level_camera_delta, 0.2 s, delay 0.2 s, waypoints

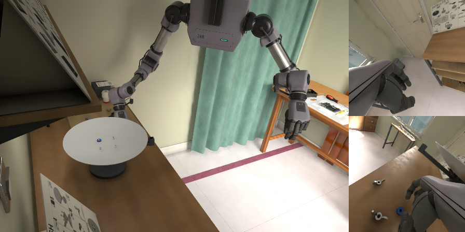R -193 833 1194, 0 100 0, 46 0 -89, 17, tips 16 24 108, 23 69 109, 5 43 74, -11 40 66, -27 38 59. L 505 550 875, 0 100 0, 13 0 99, 23, tips 15 -28 124, 22 -66 125, 5 -66 125, -11 -40 66, -27 -38 60. Base. Camera 857, 4 50 86, 100 -9 0

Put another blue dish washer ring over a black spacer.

R498511502500500500499t500500500i500499500m500500499r500500499l500500500 L500499500500499500500t500500500i500500500m500500500r500500500l500500500 B500500500
